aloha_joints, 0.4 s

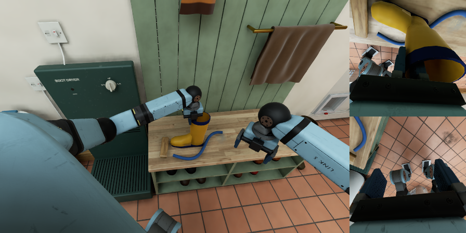R joints 63 12 -77 91 -117 96 -106, 546 23 797, 0 0 -100, 0 -100 0, 94. L joints 33 32 -35 85 44 -94 72, 629 326 685, 3 -3 -100, 71 -70 5, 12. Torso joints 204. Head 38 45. Camera 132 50 1277, 56 44 -71, 62 -79 0
[0.572, 0.557, -0.617, 1.482, 0.763, -1.647, 1.257, 0.13, 1.095, 0.215, -1.346, 1.590, -2.035, 1.683, -1.846, 1.00, 0.204, 0.665, 0.785]

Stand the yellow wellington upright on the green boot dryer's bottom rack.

[0.606, 0.593, -0.594, 1.569, 0.812, -1.739, 1.291, 0.00, 1.094, 0.215, -1.347, 1.590, -2.037, 1.682, -1.846, 1.00, 0.206, 0.668, 0.787]
